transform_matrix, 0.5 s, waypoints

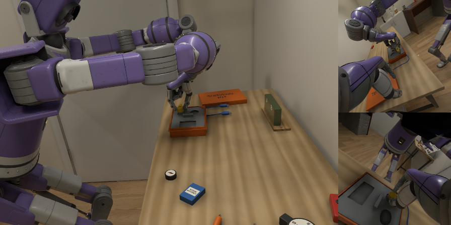R 485 -19 58, 0 0 -100, -96 27 0, 8, tips 15 32 124, 16 64 125, 6 45 63, -10 43 56. L 585 190 92, 0 0 -100, 15 99 0, 22, tips 16 -21 125, 15 -72 126, 7 -43 74, -10 -40 66. Base. Camera 307 -918 451, 14 90 -41, 97 -20 -11
right matrix: -0.271 -0.963 -0.001 0.485 -0.963 0.271 -0.001 -0.019 0.002 0.001 -1.000 0.058; gripper: 0.008; thumb: 0.015 0.032 0.124; index: 0.016 0.064 0.125; middle: 0.006 0.045 0.063; ring: -0.010 0.043 0.056
left matrix: -0.988 0.153 -0.001 0.585 0.153 0.988 -0.003 0.190 0.001 -0.003 -1.000 0.092; gripper: 0.022; thumb: 0.016 -0.021 0.125; index: 0.015 -0.072 0.126; middle: 0.007 -0.043 0.074; ring: -0.010 -0.040 0.066
base: 0.000 0.000 0.000

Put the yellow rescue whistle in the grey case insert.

right matrix: -0.274 -0.962 0.001 0.485 -0.962 0.274 -0.001 -0.019 0.001 -0.001 -1.000 0.054; gripper: 0.000; thumb: 0.016 0.042 0.120; index: 0.017 0.053 0.122; middle: 0.006 0.044 0.063; ring: -0.010 0.042 0.056
left thumb: 0.015 -0.021 0.125; index: 0.015 -0.071 0.126
